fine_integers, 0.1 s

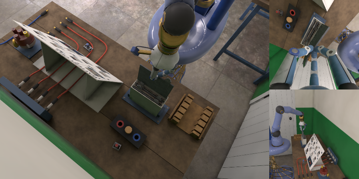R 426 103 1057, 3 1 -100, -100 -2 -3, 0, tips 0 -10 146, 5 4 145, -6 4 145. Base. Camera 758 193 1629, -37 -19 -91, -58 81 7
42582,10327,105670,-22229,21858,-267,0,0,-1049,14605,457,369,14530,-574,362,14505,0,0,0

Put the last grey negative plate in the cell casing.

42499,10293,105147,-22220,21857,-270,1780,0,976,13371,-1825,-1047,12560,1708,-1019,12621,-1,15,0
